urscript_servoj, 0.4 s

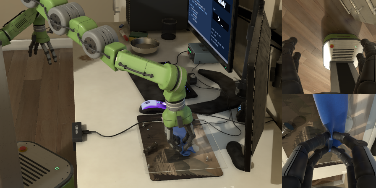R joints 95 65 -1 27 156 102 100, 61 -855 786, 12 -13 -98, 68 -71 17, 2, tips 18 -4 148, 18 14 147, -18 10 148, -18 -8 148. L joints -7 -25 36 102 120 147 -143, 369 161 695, 0 0 -100, 0 -100 0, 126, tips 18 74 147, 18 -74 147, -18 -74 147, -18 74 147. Torso joints 588. Camera -916 -1382 1605, 71 50 -50, 59 -81 2
servoj([1.6504, 1.1376, -0.0143, 0.4740, 2.7183, 1.7840, 1.7413]) # right
rq_move(250) # right
set_thumb([0.018, -0.004, 0.148]) # right
set_index([0.018, 0.014, 0.147]) # right
set_middle([-0.018, 0.010, 0.148]) # right
set_ring([-0.018, -0.008, 0.148]) # right
servoj([-0.1208, -0.4404, 0.6265, 1.7745, 2.1013, 2.5712, -2.4901]) # left
rq_move(0) # left
set_thumb([0.018, 0.074, 0.147]) # left
set_index([0.018, -0.074, 0.147]) # left
set_middle([-0.018, -0.074, 0.147]) # left
set_ring([-0.018, 0.074, 0.147]) # left
set_torso([0.588])

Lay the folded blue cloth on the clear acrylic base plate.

servoj([1.6437, 1.0573, 0.0807, 0.5684, 2.7077, 1.8830, 1.7152]) # right
rq_move(255) # right
set_thumb([0.018, 0.007, 0.142]) # right
set_index([0.018, -0.002, 0.141]) # right
set_middle([-0.018, -0.007, 0.140]) # right
set_ring([-0.018, 0.009, 0.140]) # right
